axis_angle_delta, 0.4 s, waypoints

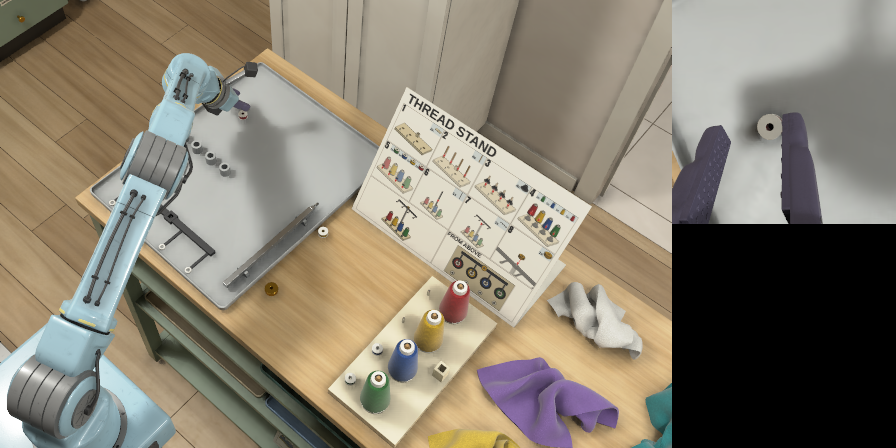R 771 286 67, 59 -17 -79, -28 -96 0, 36. Base. Camera -21 -639 1464, 42 34 -84, 66 -75 2

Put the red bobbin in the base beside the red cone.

position: 0.4 0.5 -4.6; rotation: -0.03 0.07 1.00 1.0
